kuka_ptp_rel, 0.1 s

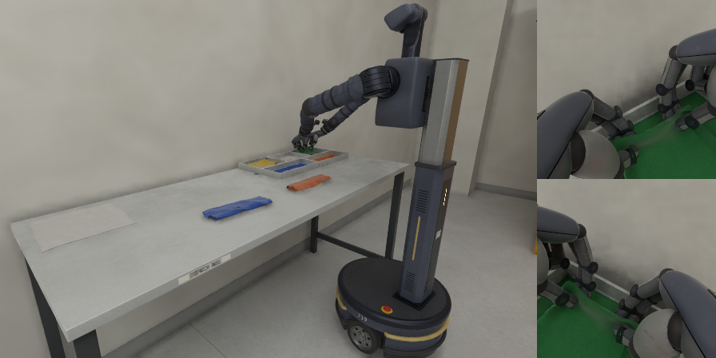R joints 89 17 -148 53 42 14 109, 709 -138 842, -1 39 -92, 97 24 9, 0, tips 17 42 122, 24 58 125, 6 56 124, -10 43 56, -22 41 51. L joints 71 4 -103 49 49 -28 79, 703 -65 842, 7 -38 -92, -100 3 -8, 0, tips 16 -42 122, 23 -57 125, 6 -56 124, -10 -42 56, -22 -42 51. Torso joints 736. Base. Camera -582 1324 1211, 73 -62 -29, -65 -76 0

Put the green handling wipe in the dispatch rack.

R: PTP_REL {A1 -0.49, A2 -0.25, A3 0.18, A4 -1.00, A5 -1.08, A6 0.38, A7 1.07}
R: GRIP(0.2)
L: PTP_REL {A1 -0.11, A2 -0.47, A3 -0.06, A4 -1.10, A5 1.02, A6 0.51, A7 -1.19}
